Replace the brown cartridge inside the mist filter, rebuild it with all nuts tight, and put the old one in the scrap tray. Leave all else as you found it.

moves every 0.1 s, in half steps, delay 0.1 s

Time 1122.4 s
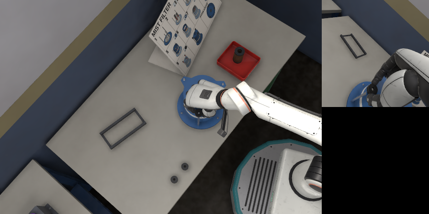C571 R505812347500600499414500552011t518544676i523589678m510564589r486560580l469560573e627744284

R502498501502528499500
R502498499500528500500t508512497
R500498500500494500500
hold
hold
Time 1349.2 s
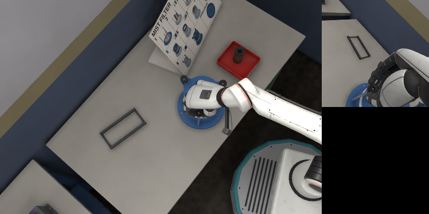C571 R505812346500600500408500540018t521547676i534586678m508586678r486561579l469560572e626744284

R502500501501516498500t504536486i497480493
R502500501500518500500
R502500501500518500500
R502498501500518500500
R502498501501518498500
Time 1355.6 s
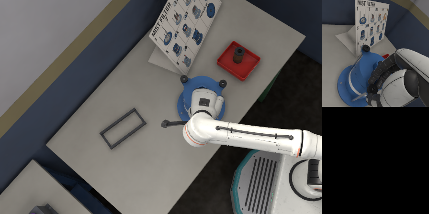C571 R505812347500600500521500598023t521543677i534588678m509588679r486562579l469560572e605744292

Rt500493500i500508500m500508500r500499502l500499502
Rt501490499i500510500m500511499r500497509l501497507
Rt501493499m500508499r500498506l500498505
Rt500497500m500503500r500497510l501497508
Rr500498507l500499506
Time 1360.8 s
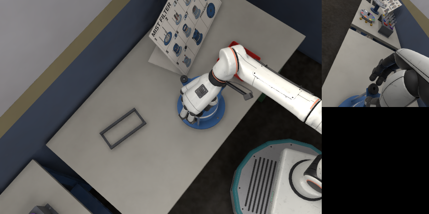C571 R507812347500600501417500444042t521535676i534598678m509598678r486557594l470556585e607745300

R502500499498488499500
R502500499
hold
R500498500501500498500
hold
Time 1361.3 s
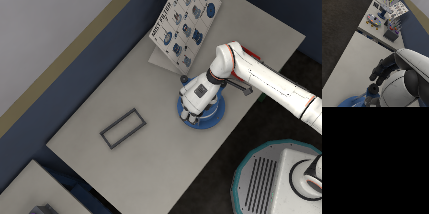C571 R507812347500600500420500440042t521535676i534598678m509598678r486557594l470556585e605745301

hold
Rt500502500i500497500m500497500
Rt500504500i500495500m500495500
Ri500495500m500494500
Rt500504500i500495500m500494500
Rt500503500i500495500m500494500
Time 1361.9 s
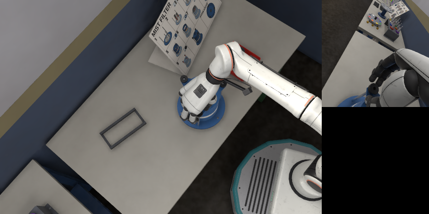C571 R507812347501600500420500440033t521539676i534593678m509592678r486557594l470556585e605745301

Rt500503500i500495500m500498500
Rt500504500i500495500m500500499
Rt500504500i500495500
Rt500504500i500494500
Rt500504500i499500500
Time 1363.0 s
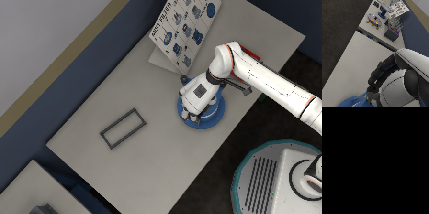C571 R507812346500600500420500440019t521547676i534585679m509589677r486557590l470556582e605745301

Rt503527490i497483494m499488495r500500496l500501496
Rt503523492i497485495m499489496r500501496
Rr500501496l500501497
Rr500501496l500501497
hold
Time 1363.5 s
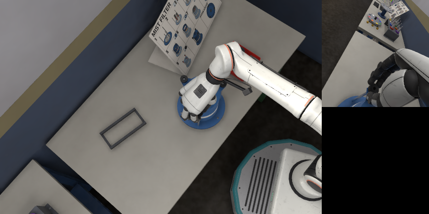C571 R507812346500600500420500440018t521547676i534585679m508589677r486558584l470557576e605745301

Rr500501497l500501497
hold
Rr499502498l500501498
hold
hold
R502498501500508500500t502523492r500502499
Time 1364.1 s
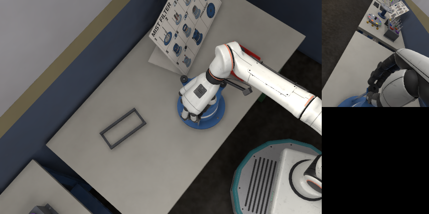C571 R507812346500600500420500440018t521547676i534585679m508589677r486560580l469559572e605745301

R502498501500516500500
R502498501502518501500t503527490i497483494m500488495
R502498501502518501500t503523492i497485495m500489496
R502498499500518500500t504527491i496483494m500488495
R502498499500518500500t505530489i496482493m500486494
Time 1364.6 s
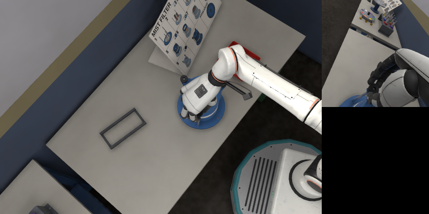C571 R507812346501600500412500452018t520547676i535584679m508589677r486561580l469559572e609744298

R502498501502518501500t505529489
R502498501502518501500t505525491i497485494m500488495l500501500
R502498501501518502500t505528490i496483494m499487495
R504498501501518502500t506532487i495482493m499485493
R503498503500518500500t506531488m499485494
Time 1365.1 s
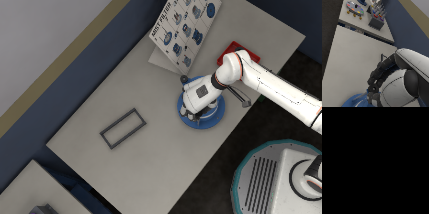C571 R507812346500600500405500467018t520547676i535584678m509589677r486561579l469560572e613744294

R503498503500518500500t506532488i496481493
R503498503502518501500t506533487i496480492m499484493
R501498502502518501500
R501498502502518499500
R501498502502518499500
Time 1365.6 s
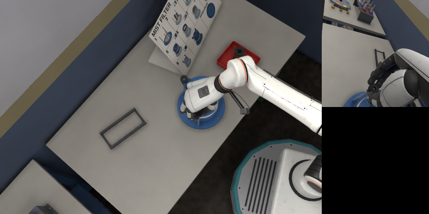C571 R506812346500600499401500484018t521548676i534584678m508589677r486561579l469560572e617743290

R503498503502520501500
R503498505502520501500
R503498505502518501500
R503498505502518501500
R503498505500518500500
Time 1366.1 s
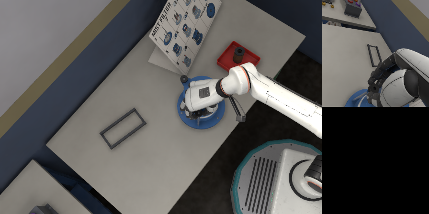C571 R506812346500600499400500502018t521548676i534585678m508589677r486561579l469560572e621743287

R503498505500518500500
R503498505502520499500
R505498506502520499500
R505498506502518499500
R505498506502518499500
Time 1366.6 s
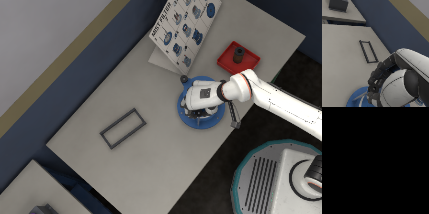C571 R506812346500600499402500519018t521548676i534585678m508589677r486561579l469560572e623743285

R505498506502518501500
R505498506502520501500
R505498506501520498500
R505498506501518498500
R505498506502518499500
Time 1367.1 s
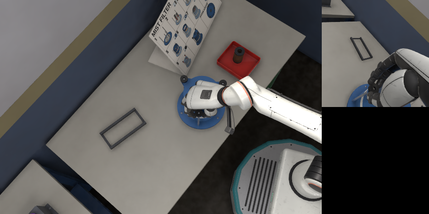C571 R506812346500600499407500536018t520548676i534585678m508589677r486561579l469560572e626744284

R507498506502520499500
R507500506501520498500
R507500506501520498500
R507500506502520499500
R507500506502518499500
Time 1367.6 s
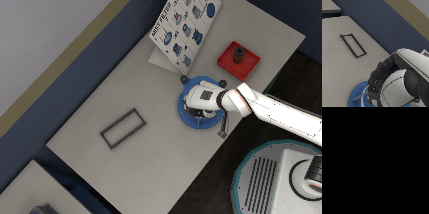C571 R506812346500600499414500551017t520548676i535585678m508589677r486561579l469560572e628744284

R507500506501514498500
R507500506501510498500
R507500506501508498500t508533487i495479492
R507500506501508498500
R507500506501508498500
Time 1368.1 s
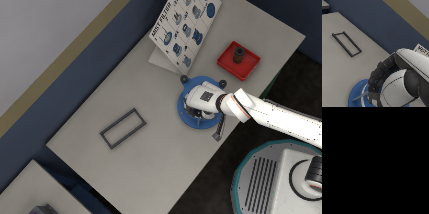C571 R505812345500600499420500560018t520548676i534585678m508589677r486561579l469560572e628744284

R507498506501506498500
R507498506501506498500
R508500507501508498500
R508500507501508498500
R508500507501508498500
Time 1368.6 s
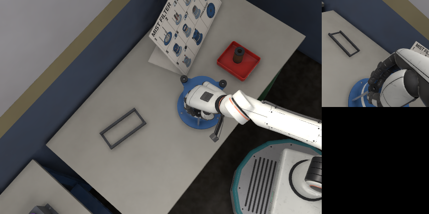C571 R505812345500600499423500564018t520548676i534585678m508589677r486561579l469560572e628744284

R508500507501508498500
R508500507501508498500
R508500507501508498500
R508500507501508498500
R508500507501510498500
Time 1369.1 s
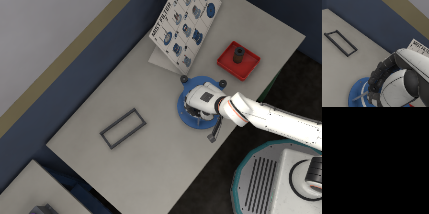C571 R505812346500600499427500568018t520548676i534585678m508589677r486561579l469560572e628744284

R508500507501510498500
R508500507501508498500
R508498507501508498500
R508500507501514498500
R508500507501518498500
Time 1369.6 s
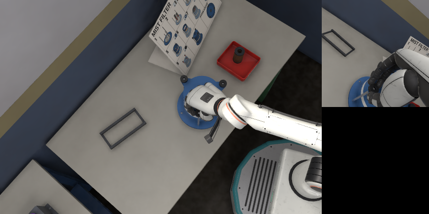C571 R505812346499600499431500573018t520548676i534585678m508589677r486561579l469560572e627744285

R508498507501514498500
R510498507501510498500t509533487i496478491
R510500507501510498500
R508500507501510498500
R508498507501508498500
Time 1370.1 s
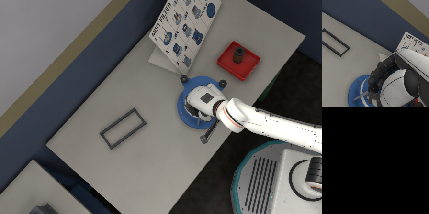C571 R505812346499600500439500579017t521548676i536584678m508589677r486561579l469560572e627744285

R508498507501508498500
R508500507501514498500
R508500507501518498500
R508498507501514498500
hold
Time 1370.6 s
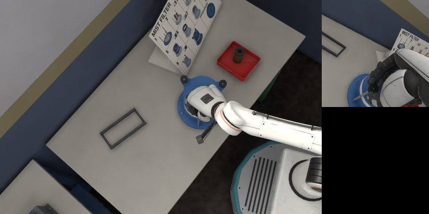C571 R505812346499600500447500585017t520548676i536584678m508589677r486561579l469560572e626744286

hold
R508498507501504498500
R508498507501508498500t510533487i494479492
R508498507501510498500
R507498504501508498500
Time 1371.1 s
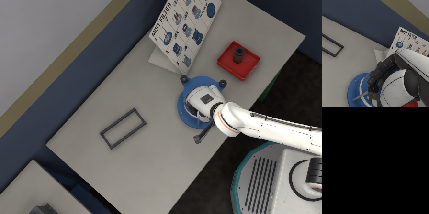C571 R505812346500600500449500586017t520548676i536584678m508589677r486561579l469560572e625743287

R507498504501508498500
R508498507500510500500
R508498507500510500500
R507498504501508498500
R507498504501508498500t511534486m500484493
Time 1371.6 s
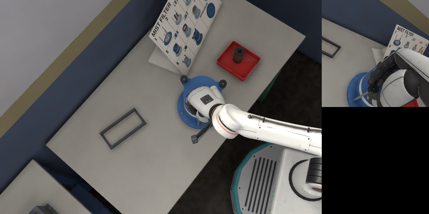C571 R505812346499600500454500589017t520548676i535583678m508589677r486561579l469560572e624743287

R507498504501510498500
R507498504501510498500
R509500505501508498500t507532487m500483493
Rt502530488
R510498503
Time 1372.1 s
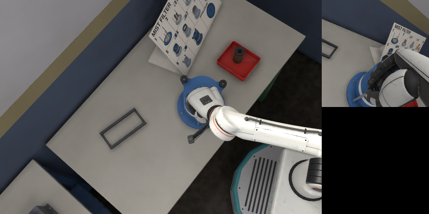C571 R504812346499600500459499591015t527550675i535582678m509589677r486561579l469560572e623743287

hold
hold
Rt501530488
hold
hold
Rt500530488
hold
R504498501500500500500
Rt499530488i495481492
hold
hold
R502498501500500500500
Rt499530488i496482493
hold
hold
R502498501t498530488i497483493
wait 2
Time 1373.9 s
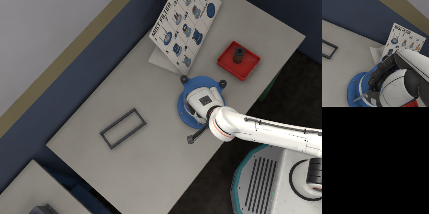C571 R504812346499600501459499591015t525549676i534581677m509590678r486561579l469560572e622743288

hold
Rt498526491i497487495m500485494
Rt499511497i498494498m500493498
Rt500499500i500501500m500501500
Ri500501500
Rt500499500i500502500m500502500
Rt500499500i500502500m500502500
Rt500496500i500505500m500504500r500500501l500500501
Rt498488500i500516500m500510500r500500504l500499502
Rt497489501i499514500m500508500r500497508l500498504
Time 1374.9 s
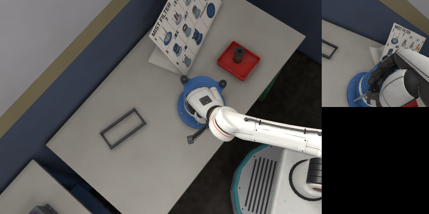C571 R504812346499600500459499591025t525545676i535586678m509595678r486561580l468560572e622743288

Ri499509500m500503500r500495507l501496508
Rm500498500r500497508l501498505
Rm500497500r500499506l502497505
Rt499500500l501499504
Rr500500503
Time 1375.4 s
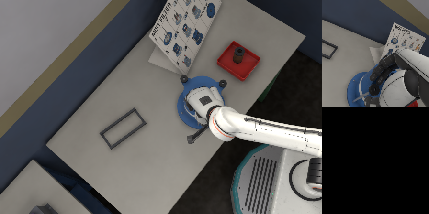C571 R504812346499600500459499591043t522535677i534598678m509599678r486557592l470555581e622743288

Rl500500502
Rl500500502
R508500502498496499500
R513498506499488498500
R513498506500482500500
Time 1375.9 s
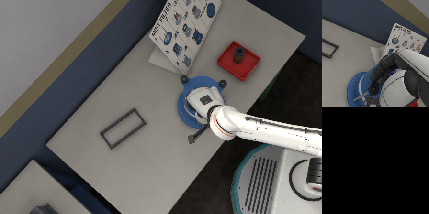C571 R505812346500600500455500589042t521535677i534598678m509598678r486557594l470555585e623743287

R507500504500480500500
R503500503500480500500
R501498502500480500500
R504498501499486502500
hold
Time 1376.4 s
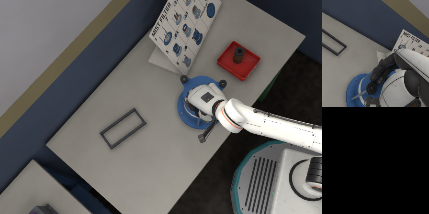C571 R506812347500600500440500580042t521535677i534598678m509598678r486557594l470555585e627744286

hold
hold
R500500500500504500500
R500500500500506500500
R500498500500508500500
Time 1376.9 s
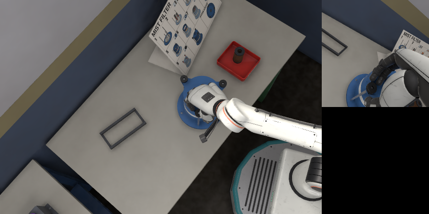C571 R506812347500600500441500581042t521535677i534598678m509598678r486557594l470555585e627744286

R499498502500508500500
R499500502500506500500
R500500500500506500500
hold
R500498500500502500500
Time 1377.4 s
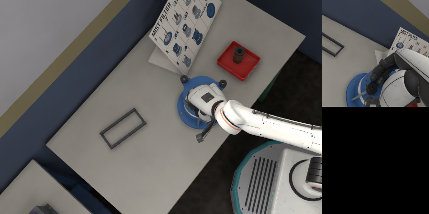C571 R506812347500600500446500584042t521535677i534598678m509598678r486557594l470555585e626744286

hold
hold
hold
R500500500500502500500
hold
R498500499500502500500
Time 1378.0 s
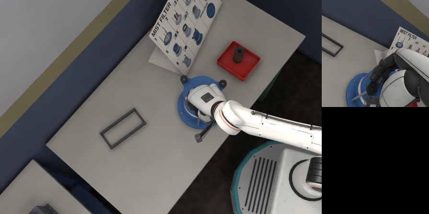C571 R505812347500600500447500585042t521535677i534598678m509598678r486557594l470555585e625743286

hold
hold
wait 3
Rt500506500i500496500m500495500
hold
Ri500496500m500495500
